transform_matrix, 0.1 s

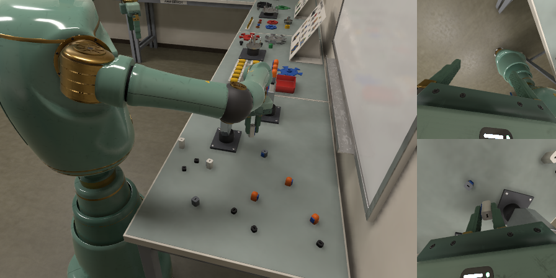R 542 -145 95, 1 1 -100, -98 22 0, 22. L 292 437 304, 0 0 -100, 0 -100 0, 110. Base. Camera 45 -850 711, 33 72 -61, 91 -42 0
right matrix: -0.217 -0.976 0.007 0.542 -0.976 0.217 0.008 -0.145 -0.009 -0.005 -1.000 0.095; gripper: 0.022
left matrix: 1.000 -0.001 -0.003 0.292 -0.001 -1.000 -0.001 0.437 -0.003 0.001 -1.000 0.304; gripper: 0.110
base: 0.000 0.000 0.000

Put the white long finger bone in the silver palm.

right matrix: -0.051 -0.999 0.004 0.544 -0.999 0.051 0.005 -0.141 -0.005 -0.004 -1.000 0.108; gripper: 0.000
left matrix: 1.000 -0.001 -0.003 0.292 -0.001 -1.000 -0.001 0.438 -0.003 0.001 -1.000 0.304
base: 0.000 0.000 0.001
